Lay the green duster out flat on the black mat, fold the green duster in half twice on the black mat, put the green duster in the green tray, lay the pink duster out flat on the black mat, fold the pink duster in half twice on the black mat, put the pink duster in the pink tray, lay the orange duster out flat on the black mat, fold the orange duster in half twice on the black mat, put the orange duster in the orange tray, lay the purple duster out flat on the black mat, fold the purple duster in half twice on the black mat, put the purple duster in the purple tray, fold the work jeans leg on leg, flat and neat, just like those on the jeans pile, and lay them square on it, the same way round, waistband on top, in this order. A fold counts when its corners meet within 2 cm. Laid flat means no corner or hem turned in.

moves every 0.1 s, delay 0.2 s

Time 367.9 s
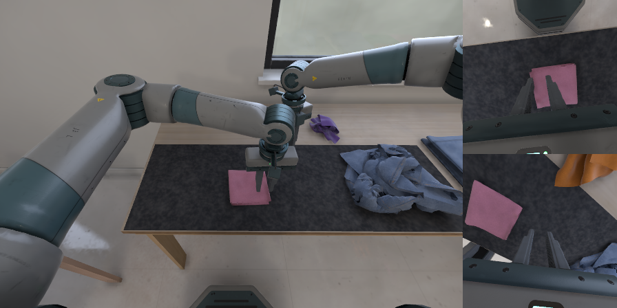C549 R552632367507599485586501550028e609534327 L524634329501600501400501497028e438560339 E500549

R513495498505478503500 L465491491e468492498
R510497498504482502500 L469494491
R506498498503486501500 L476497493
R503499498 L485499495
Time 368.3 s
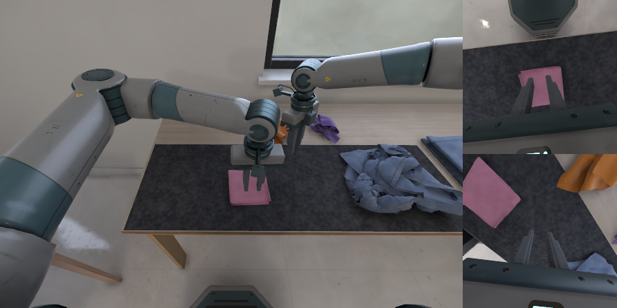C549 R557630367506599492571501570028e616533323 L513631327501600501400501497028e428557339 E500549

hold
hold
R500499499500499500500 L498499499
hold
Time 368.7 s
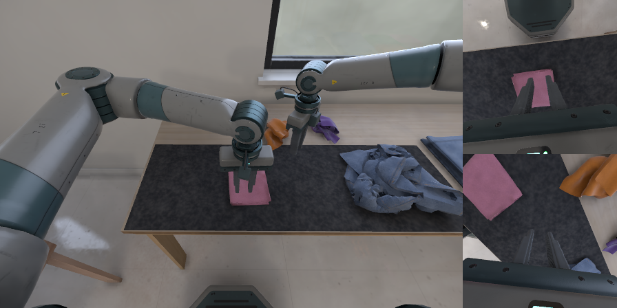C549 R558630367507600494564500577028e617534323 L509631326501600501400501497028e425557339 E500549

hold
hold
R496499497500495501514 L493497499500502500500
R493498496500490501500e496499502 L487494499501504500500
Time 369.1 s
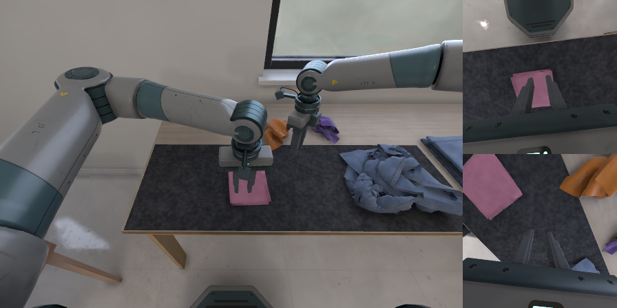C549 R558630367506600494564500577028e617534323 L508631326500600500400500497028e425557339 E500549

R488497494501484502500 L478490499501507500500
R484496492501479502500 L473487498502510500500
R482497491501475502500 L468486497502511500500
R481498491500474502500 L467487496502512500500
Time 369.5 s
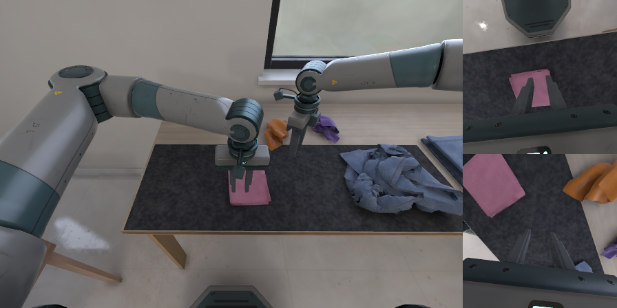C549 R556629366506600495555501584042e617533322 L504629326500600501400500501028e419555338 E500549

R481498491500473502500 L467486496502512500500
R480497491500474502500 L467485496502512500500
R480497490500474502500 L468485495502512500500
R480498490500474502500e492500505 L469485495502511500500
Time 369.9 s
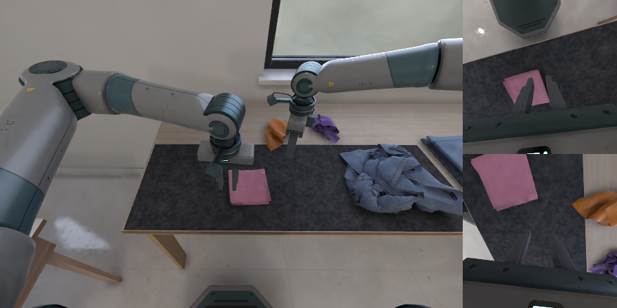C549 R550629364504600497529502596042e616533324 L494624325501600503401501514028e409551335 E500549

R479498490501473503500 L470485495502511500500
R479498490501473503500 L470485495502512500500
R478498490501473503500 L470485495502512500500
R478498490500474502500 L471485495502512500500
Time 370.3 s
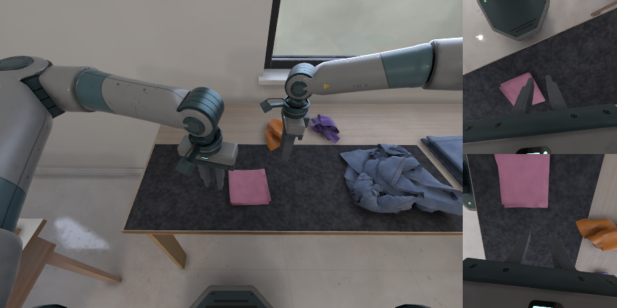C549 R544628361503600499500501600042e614533325 L485620324502600506404500527028e399548331 E500549

R478499490500474502500 L471486495502512499500e466489482
R478500490500474501500 L472486495502512499500
R479500490500474501500 L472485496503512499500
R478501491500473501500e484502508 L473484496503512498500
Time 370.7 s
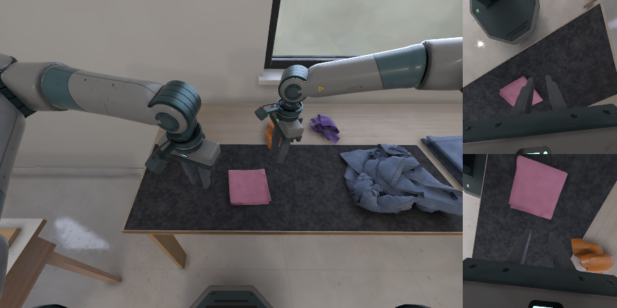C549 R537628358501600499472501596042e611534327 L476615322504600508408500539028e388545326 E500549

R479503491500473501500 L473483496503512498500
R479504492500473500500 L474483496502513498500
R478505491500474500500 L474484496502513498500
R478506491500474500500 L475484496503513498500
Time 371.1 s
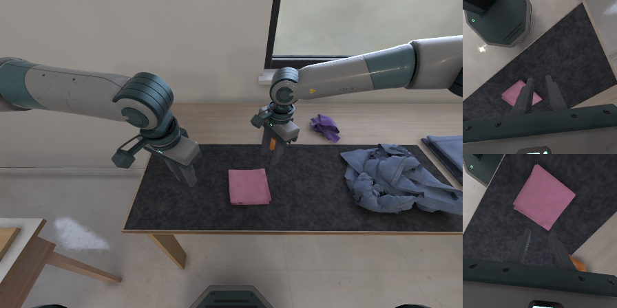C549 R530628356500600499445500583042e606533329 L467610322507599510414501551028e377542318 E500549

R477507491500474500500 L475485496503512498500
R477507492500473500500 L476484496503512498500
R476507492500473500500 L476484495502512498500
R475508491500473500500e477506510 L476483495503513498500
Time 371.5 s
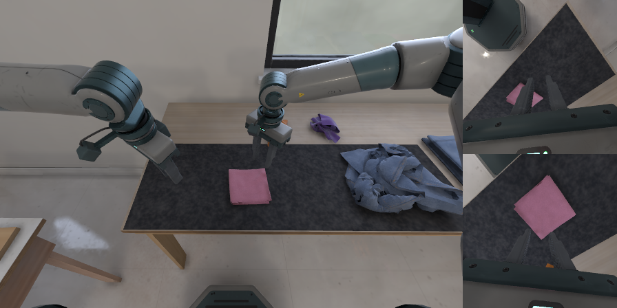C549 R523630353500600499423501564042e601535332 L459605321511599512422501563028e366541309 E500549

R474510491500474501500 L477484495503513498500
R474512491500474500500 L478484496503513497500
R474514491500474500500 L479484496503512497500
R474516491500474498500 L479484495502512498500
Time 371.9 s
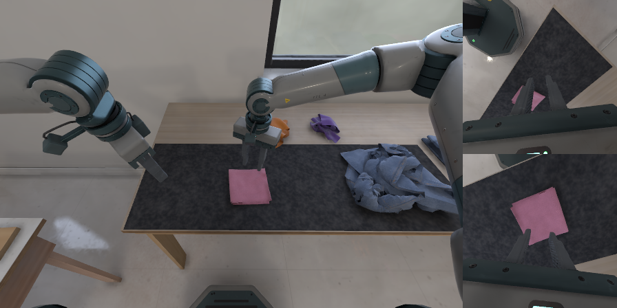C549 R515633350500600499408501539042e593538335 L451600319515598513432501573028e357541299 E500549

R473524490500474496500 L479484495503512498500
R473530490500475494500 L481485494502512498500
R476530491500480494500 L484487495502510498500
R481525494500485495500e463513507 L488490496502508499500
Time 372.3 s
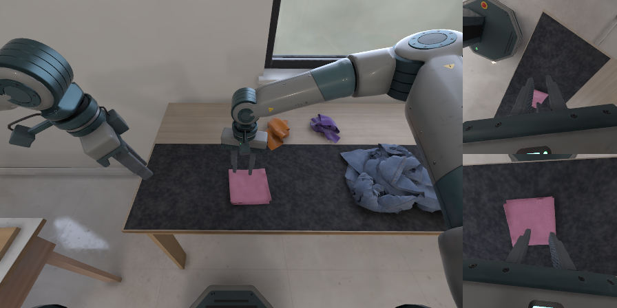C549 R506639348503600499401503512042e582542339 L445595318520597514442500582028e350541288 E500549

R489515496500491497500 Le493498488
L498496498
R499502499 L500497499500501500500
R500500499
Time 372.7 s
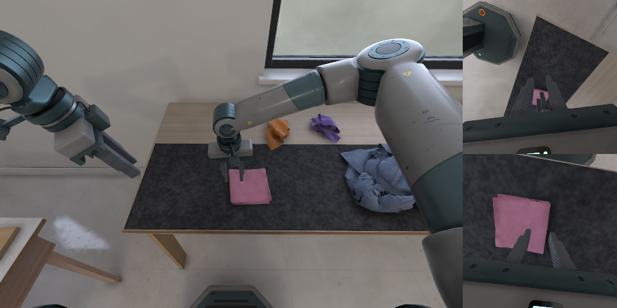C549 R501647346509600500401509495042e574545340 L441592318523596514449500586028e347540283 E500549

L501499499
hold
hold
hold
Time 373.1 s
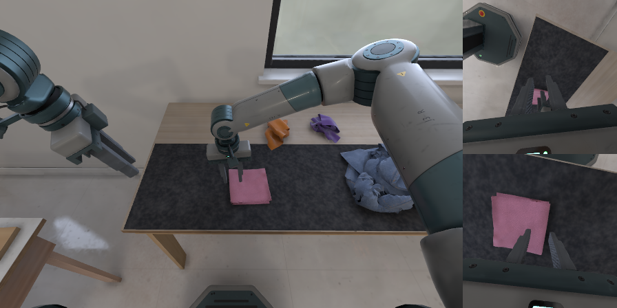C549 R500647346509600500401509495042e573545340 L441592318523596513450500587028e347540282 E500549

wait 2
R502499499 L502499499
L503499499
R502499500
hold
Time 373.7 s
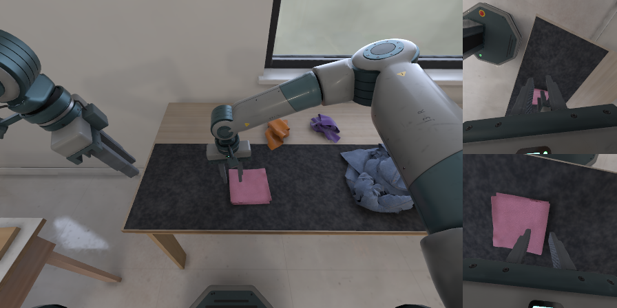C549 R500647346509600500401509495042e573545340 L441592318523596513450500587028e347540283 E500549

hold
hold
R501503499
R502508500
R502514500
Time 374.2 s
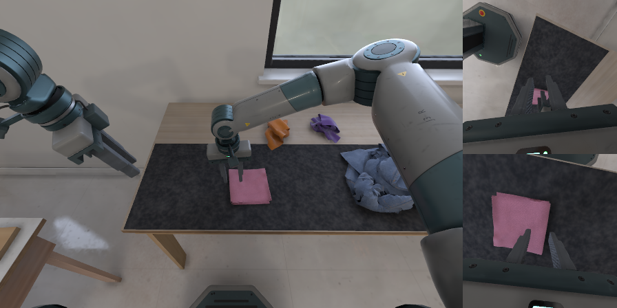C549 R501647346509600500401509495042e573545340 L441592318523596513450500587028e347540283 E500549

R502517500
R502520500
R501521500
R501518500
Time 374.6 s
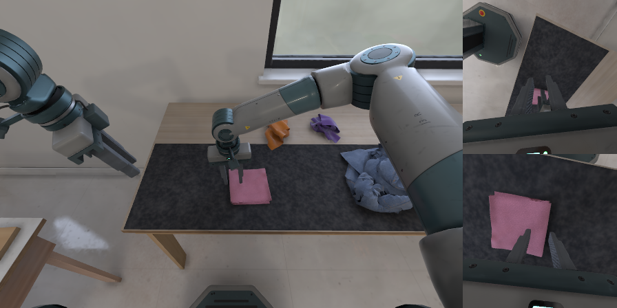C549 R501652346509600500401509495042e573549340 L441592318523596513450500587028e347540283 E500549

R500513500
R500507499
hold
hold
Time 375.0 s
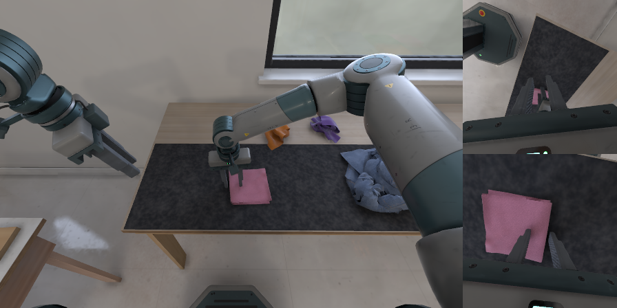C549 R501657346509600500401509495042e572552341 L441592318523596513450500587028e347540283 E500549

hold
R503499500500500500489
R505499500
R506499500
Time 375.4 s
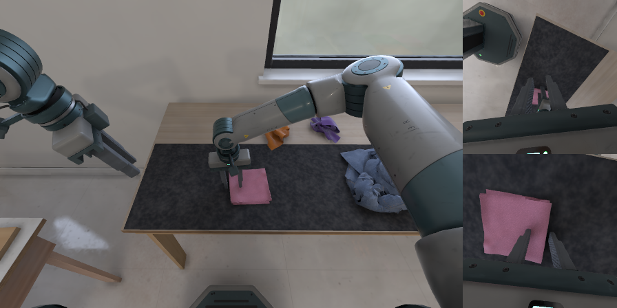C549 R501658346509600500401509495031e572552341 L441592318523596513450500587028e347540283 E500549

hold
hold
hold
hold
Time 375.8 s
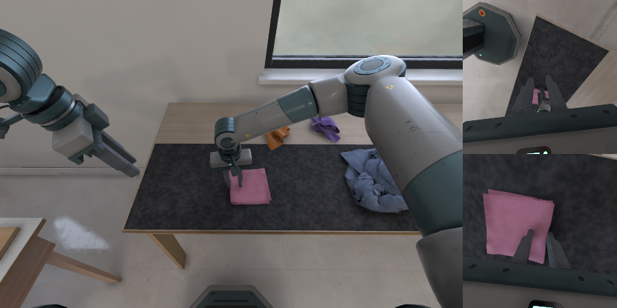C549 R502658347509600500401509495031e573552340 L441592318523596513450500587028e347540283 E500549

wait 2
R503499499500500500490
R506499500
hold
R504500499500500500497
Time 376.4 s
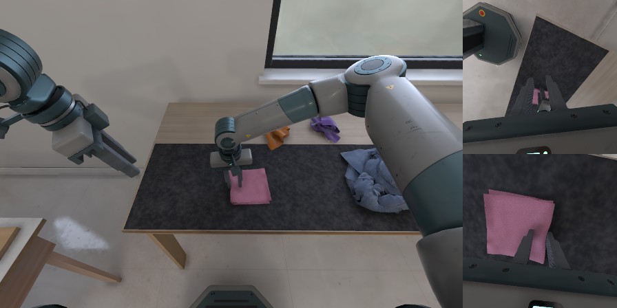C549 R503658347509600500401509495021e574552340 L441592318523596513450500587028e347540283 E500549

hold
hold
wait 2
R504499499500500500491
R506499499
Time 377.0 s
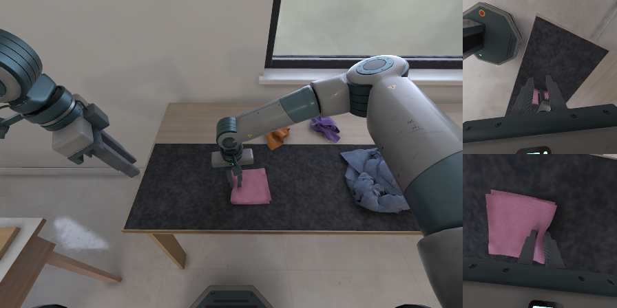C549 R503658347509600500401509495018e574552340 L441592318523596513450500587028e347540283 E500549

hold
hold
hold
R502500499
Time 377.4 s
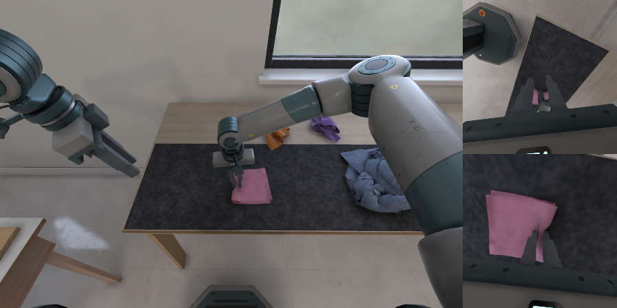C549 R504658347509600500401509495012e575552340 L441592318523596513450500587028e347540283 E500549

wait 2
R503500499500500500494
R505499500500500500494
R505499500500500500494
hold
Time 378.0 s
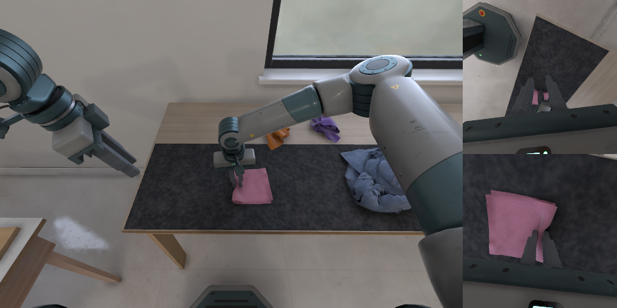C549 R505658347509600500401509495011e576552340 L441592318523596513450500587028e347540283 E500549

hold
hold
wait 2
R501500499500500500514
R501500498500500500507
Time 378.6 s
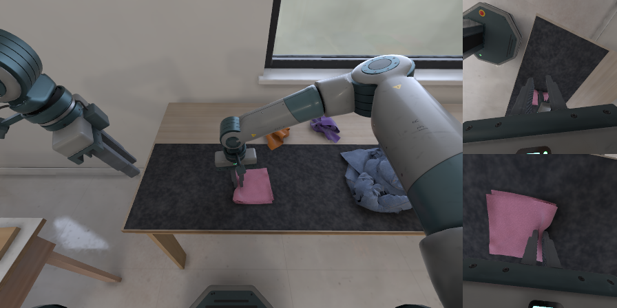C549 R506658347509600500401509495010e576552340 L441592318523596513450500587028e347540283 E500549

hold
hold
hold
hold
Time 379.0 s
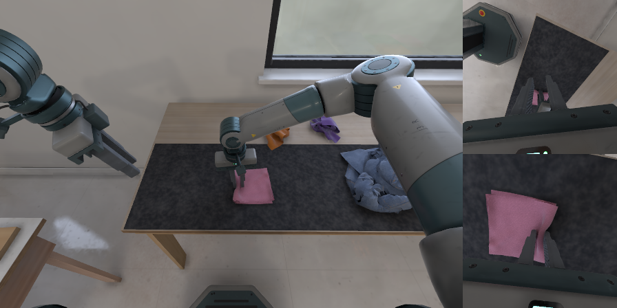C549 R506658347510600500401510495017e576552340 L441592318523596513450500587028e347540283 E500549

R501500499
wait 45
R500500499500500500491
R500499499500500500491
R500499499500500500494
R501499499500500501494
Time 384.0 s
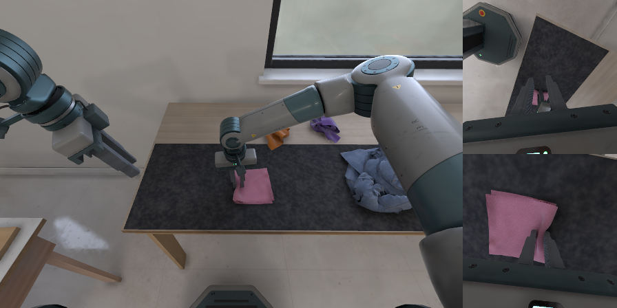C549 R506658347510600500401510495012e576552340 L441592318523596513450500587028e347540283 E500549

R501500499500500501495
R501500499500500500495
R501500499500500500495
hold
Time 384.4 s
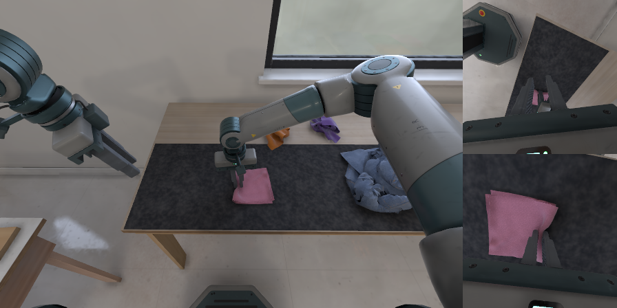C549 R506658347509600500401509494010e577552340 L441592318523596513450500587028e347540283 E500549

hold
R500495499500500501500
R498491499500500502500
R495485499500501504500
R494481499500502505500
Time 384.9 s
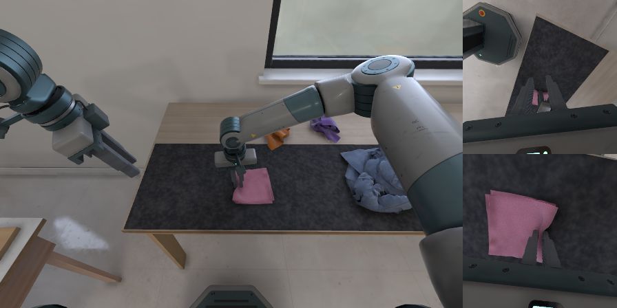C549 R506657347509600500401509494010e577552340 L441592318523596513450500587028e347540283 E500549

R495478500500502505500
R497478500500502504500
R498476500500503503500
R499476500500503503500
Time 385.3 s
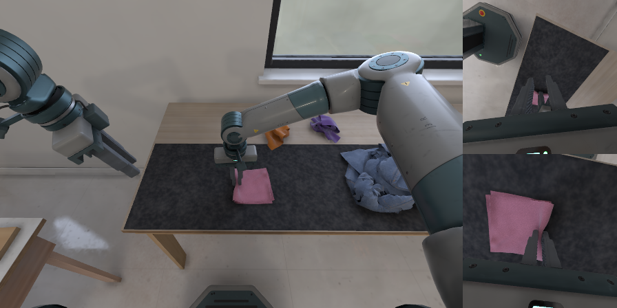C549 R504652347504600499400504496010e580549339 L441592318523596513450500587028e347540283 E500549

R500479500
R501484499500502502500
R501490499
hold
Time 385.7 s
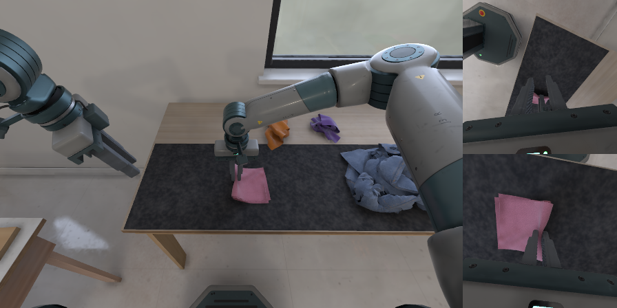C549 R503645347501600499400501499010e582545339 L441592318523596513450500587028e347540283 E500549

hold
hold
R504491499
R508482498e506486498
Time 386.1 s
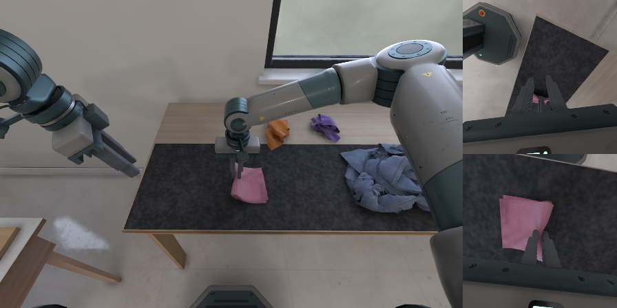C549 R503643347501600499400501500010e583545339 L441592318523596513450500587028e347540283 E500549

R512470497
R515462496
R518457494
R520455493
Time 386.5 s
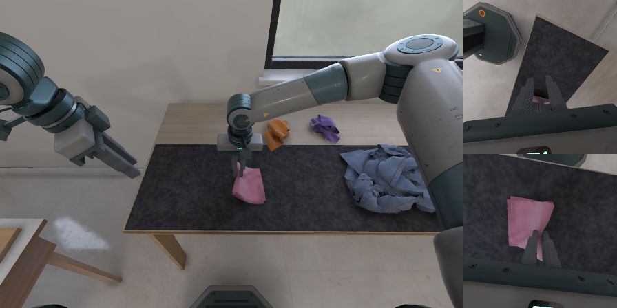C549 R506638347500600500400500500010e586540337 L441594317523596513450500587028e347541283 E500549

R522454492
R523455491 L501499499
R525457490e526473484
R528458490
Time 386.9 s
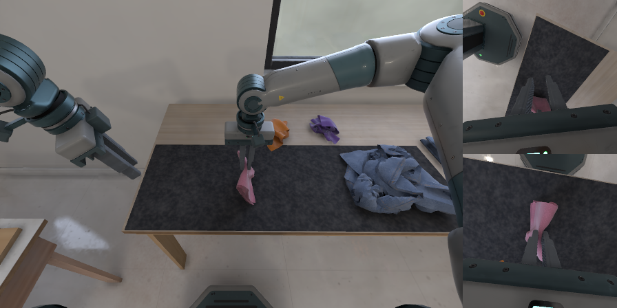C549 R512624345500600500400500500010e594532334 L441594318523596513450500587028e347541283 E500549

R531460490
R534460489
R536461489
R538462489
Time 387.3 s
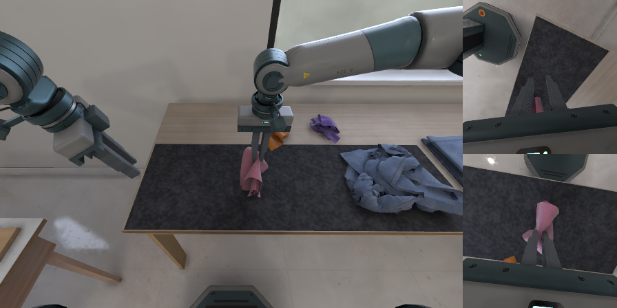C549 R521610342500600500400500500010e604523328 L441593318523596513450500587028e347541283 E500549

R538463489e534482474
R537464489
R537465489
R538466490
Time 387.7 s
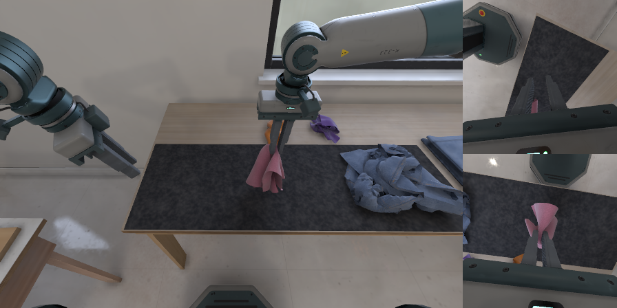C549 R533598339500600500400500500010e616517320 L441593318523596513450500587028e347541283 E500549

R539468490
R540471489
R542474488e532496468
R541477488
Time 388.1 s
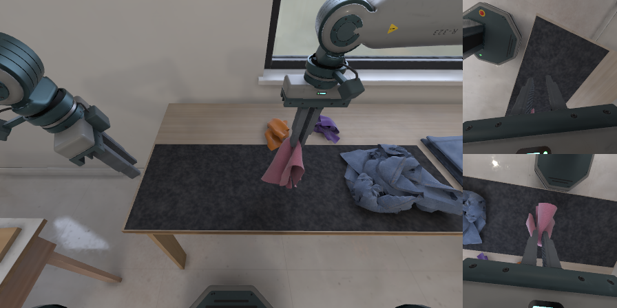C549 R544588336500600500400500500010e627515310 L441593318523596513450500587028e347541283 E500549

R536481490
R527486491
R517492494
hold
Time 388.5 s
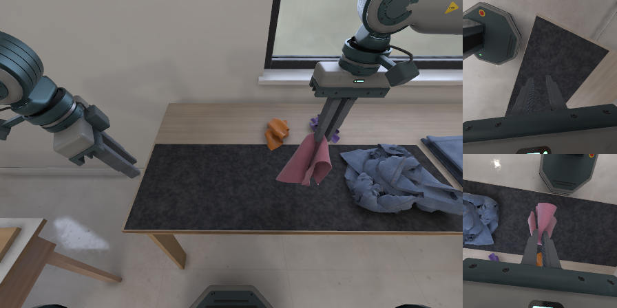C549 R556582333500600500400500500010e636514301 L441593318523596513450500587028e346541283 E500549

R503498498
hold
hold
hold
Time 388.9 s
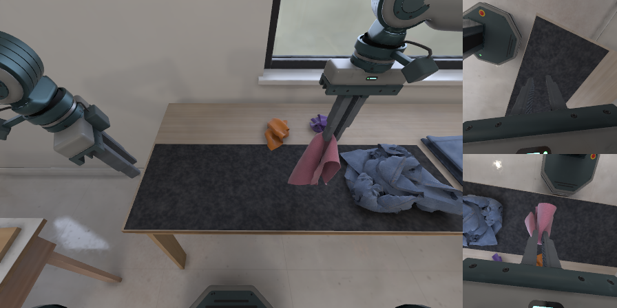C549 R558581333500600499400500500010e637515299 L441593318523596513450500587028e347541283 E500549

hold
hold
hold
hold
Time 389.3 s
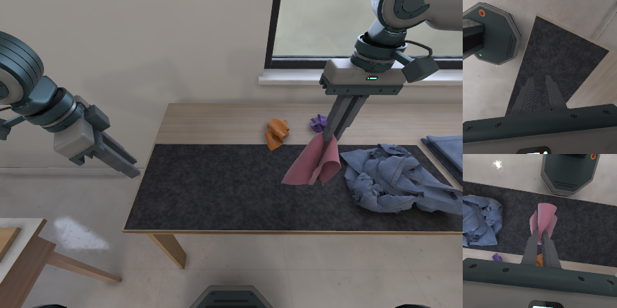C549 R558581333500600499400500500010e637515299 L441593318523596513450500587028e346541283 E500549

hold
R500499498
hold
hold
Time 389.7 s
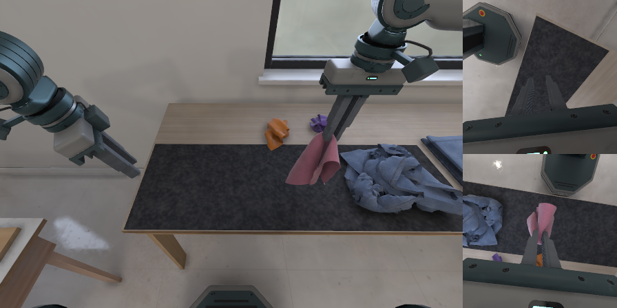C549 R558581333500600499400500500010e637515299 L441593318523596513450500587028e346541283 E500549

R500499499
B500498500
B500495500
B500491500
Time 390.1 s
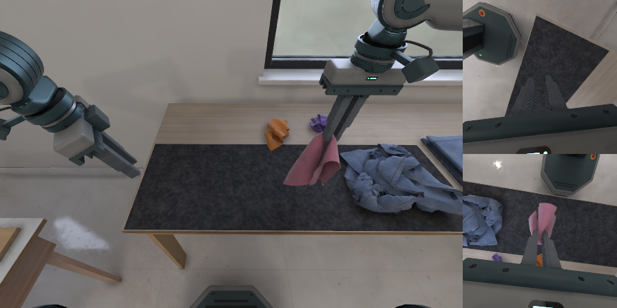C549 R558581333501600499400501500010e637515299 L441593318523596513450500587028e347541283 E500549

B500487500
B500483501
B499479501
B499475501
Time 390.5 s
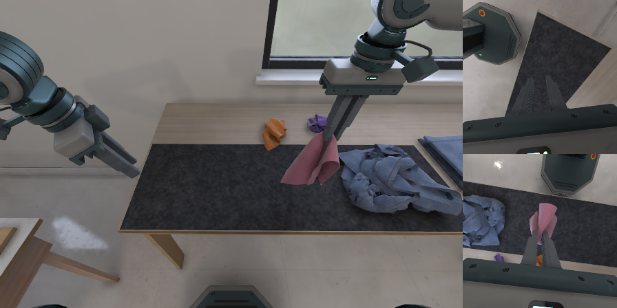C549 R558581333501600499400501500010e638515299 L441593318523596513450500587028e347541283 E500549

B499471501
B500467501
B500464501
B499461501
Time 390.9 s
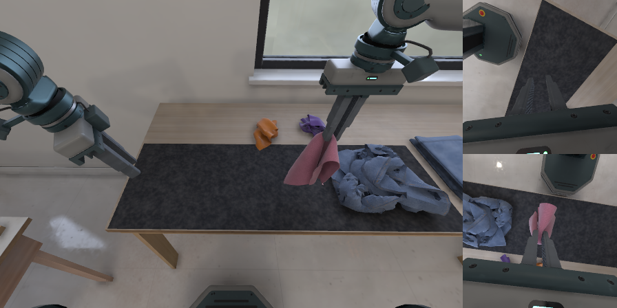C549 R558581333501600499400501500010e638515300 L441593318523596513450500587028e347541283 E500549

B499457501
B499453501
B499450501
B499447501
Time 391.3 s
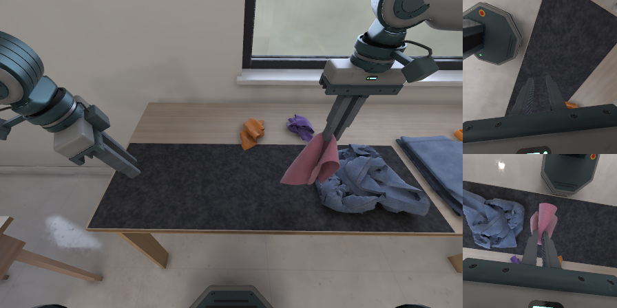C549 R558581333501600499400501500010e638515300 L441593318523596513450500587028e347541283 E500549

B499444502
B499442502
B499439502
B499437501
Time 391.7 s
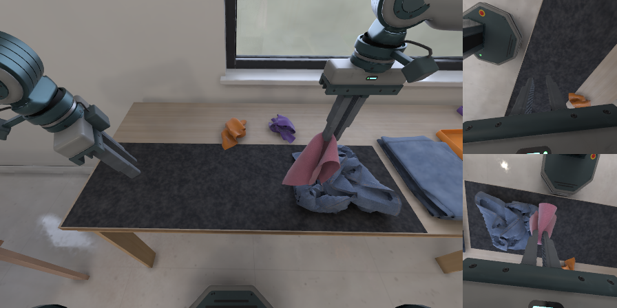C549 R558581333501600499400501500010e637515299 L441593318523596513450500587028e347541283 E500549

B499434502
B499432502
B499431502
B498430502
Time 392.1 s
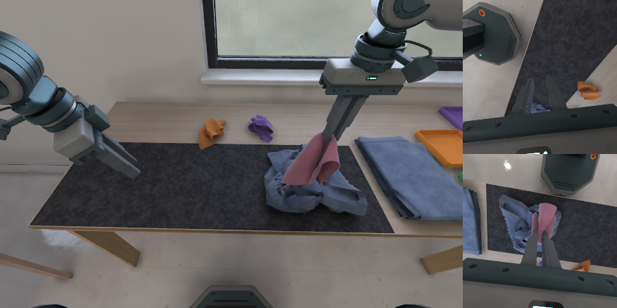C549 R558581333501600499400501500010e637515300 L441593318523596513450500587028e347541283 E500549

B498428502
B499426502
B499425502
B499425502
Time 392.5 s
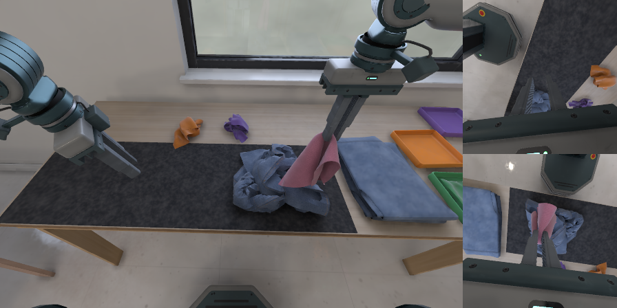C549 R558581333501600499400501500010e637515300 L441593318523596513450500587028e347541283 E500549

B499424502
B499424502
B498424502
B498424502
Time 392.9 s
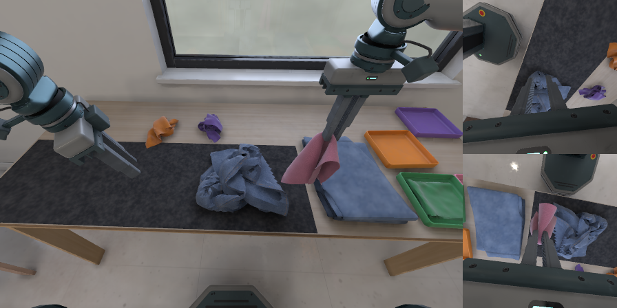C549 R558581333500600499400500500010e637515299 L441593318523596513450500587028e347541283 E500549

B499424502
B499425502
B499425502
B499426502
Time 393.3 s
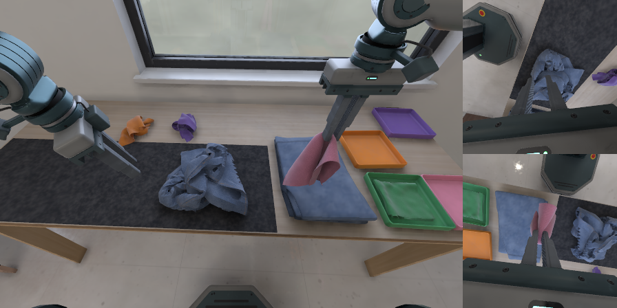C549 R558581333500600499400500500010e637515300 L441593318523596513450500587028e346541283 E500549

B499428502
B498430502
B499431502
B499432502
